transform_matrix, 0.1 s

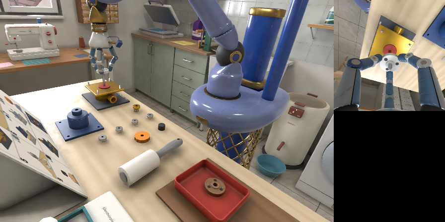R 447 -347 142, 0 0 -100, 99 -11 0, 43, tips 0 -27 146, 26 16 146, -27 16 147. Base. Camera 801 448 410, -60 -64 -48, -75 65 6
matrix: 0.112 0.994 0.001 0.447 0.994 -0.112 0.001 -0.347 0.002 0.000 -1.000 0.142; gripper: 0.043; thumb: 0.000 -0.027 0.146; index: 0.026 0.016 0.146; middle: -0.027 0.016 0.147
base: 0.000 0.000 0.000

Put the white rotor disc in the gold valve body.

matrix: 0.112 0.994 0.001 0.447 0.994 -0.112 0.001 -0.346 0.001 0.001 -1.000 0.137; gripper: 0.028; thumb: 0.000 -0.018 0.143; index: 0.011 0.010 0.140; middle: -0.010 0.009 0.141
